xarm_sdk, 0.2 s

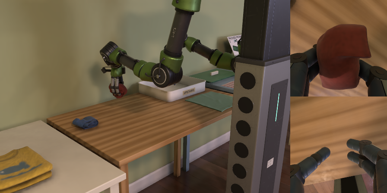R 431 -27 162, 0 0 -100, -13 -99 0, 27, tips 0 -22 146, 12 21 146, -12 21 146. L 553 225 131, 0 0 -100, 51 -86 0, 2, tips 0 8 143, 12 -11 146, -12 -12 146. Base. Camera -683 1069 589, 73 -61 -31, -64 -77 -1
right.set_servo_cartesian([430.9, -27.3, 162.1, 179.9, 0.0, -7.3])
right.set_gripper_position(180)
right.move_thumb(0.0, -22.5, 145.6)
right.move_index(11.5, 21.4, 146.4)
right.move_middle(-11.5, 21.3, 146.4)
left.set_servo_cartesian([553.2, 225.4, 131.2, 179.9, 0.1, 30.5])
left.set_gripper_position(17)
left.move_thumb(0.0, 8.3, 143.2)
left.move_index(11.5, -10.8, 145.6)
left.move_middle(-11.5, -11.7, 146.0)
base.move(0.0, 0.0, 0.0)

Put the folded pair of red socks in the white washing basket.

right.set_servo_cartesian([430.6, -27.6, 162.1, 179.9, 0.0, -7.3])
right.set_gripper_position(183)
right.move_thumb(0.0, -22.4, 145.6)
right.move_index(11.5, 21.4, 146.3)
right.move_middle(-11.5, 21.4, 146.4)
left.set_servo_cartesian([552.9, 225.4, 131.4, 180.0, 0.1, 30.4])
left.set_gripper_position(0)
left.move_thumb(0.0, -12.2, 132.6)
left.move_index(11.5, 5.8, 138.1)
left.move_middle(-11.5, 6.8, 137.4)
base.move(1.8, -7.5, -1.5)
